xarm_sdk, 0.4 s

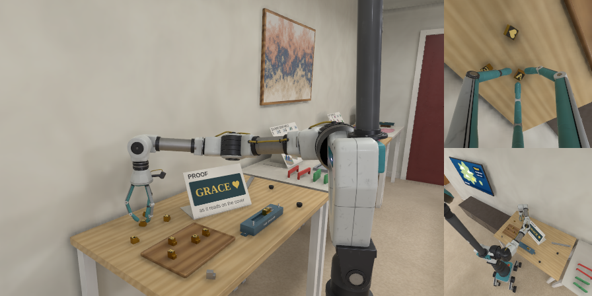R 739 -178 31, 0 0 -100, -5 100 0, 35, tips 0 -24 199, 21 12 199, -21 12 199. Base. Camera 160 769 544, 26 -94 -21, -96 -26 0
arm.set_servo_cartesian([738.8, -178.5, 31.1, 179.8, -0.2, -177.3])
arm.set_gripper_position(168)
arm.move_thumb(0.0, -23.6, 199.3)
arm.move_index(20.6, 11.7, 199.3)
arm.move_middle(-20.8, 11.6, 199.5)
base.move(0.0, 0.0, 0.0)

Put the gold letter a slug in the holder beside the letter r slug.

arm.set_servo_cartesian([739.5, -179.1, 24.6, 180.0, 0.2, -176.8])
arm.set_gripper_position(153)
arm.move_thumb(0.0, -21.6, 199.3)
arm.move_index(18.5, 10.7, 199.3)
arm.move_middle(-17.8, 10.6, 199.5)
base.move(0.0, 0.2, 0.0)
